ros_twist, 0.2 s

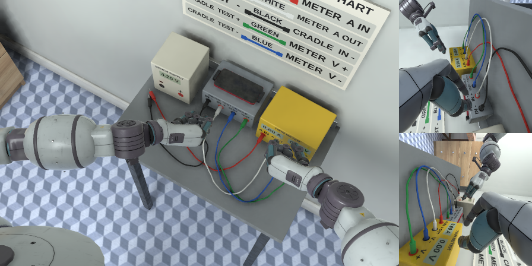R 690 -191 154, 81 31 -50, -33 94 5, 16, tips 21 33 153, 23 83 155, 8 55 93. L 678 68 97, 86 10 -50, -14 99 -5, 3, tips 22 -41 153, 24 -75 154, 8 -54 92. Base. Camera 156 -221 1290, 36 20 -91, 49 -87 0

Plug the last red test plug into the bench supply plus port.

right_twist: {linear: {x: 0.000, y: 0.000, z: 0.000}, angular: {x: 0.00, y: 0.00, z: 0.00}}
right_gripper: {position: 0.016}
right_thumb: {thumb_x: 0.000, thumb_y: 0.000, thumb_z: 0.000}
right_index: {index_x: 0.000, index_y: 0.000, index_z: 0.000}
right_middle: {middle_x: 0.000, middle_y: 0.000, middle_z: 0.000}
left_twist: {linear: {x: -0.041, y: 0.152, z: -0.013}, angular: {x: 0.01, y: -0.02, z: 0.46}}
left_gripper: {position: 0.000}
left_thumb: {thumb_x: 0.002, thumb_y: -0.017, thumb_z: -0.002}
left_index: {index_x: 0.003, index_y: 0.015, index_z: -0.002}
left_middle: {middle_x: 0.000, middle_y: -0.001, middle_z: -0.009}
cmd_vel: {linear: {x: 0.000, y: 0.000}, angular: {z: 0.00}}
